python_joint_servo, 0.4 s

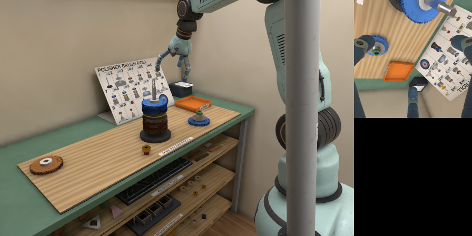R joints 12 6 91 5 52 -8, 525 -102 297, 36 -5 -93, 93 -10 36, 118, tips 0 -67 147, 58 34 147, -58 34 147. Torso joints 204. Base. Camera -182 671 535, 61 -68 -40, -75 -67 0
arm.servo_j([0.214, 0.103, 1.592, 0.081, 0.901, -0.132])
arm.gripper.move(0.118)
arm.move_thumb(0.000, -0.067, 0.147)
arm.move_index(0.058, 0.034, 0.147)
arm.move_middle(-0.058, 0.034, 0.147)
torso.move(0.204)
base.move(0.000, 0.000, 0.000)

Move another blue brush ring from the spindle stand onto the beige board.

arm.servo_j([0.055, 0.046, 1.691, 0.024, 0.767, -0.032])
arm.move_thumb(0.000, -0.068, 0.147)
arm.move_index(0.059, 0.033, 0.147)
arm.move_middle(-0.059, 0.034, 0.146)
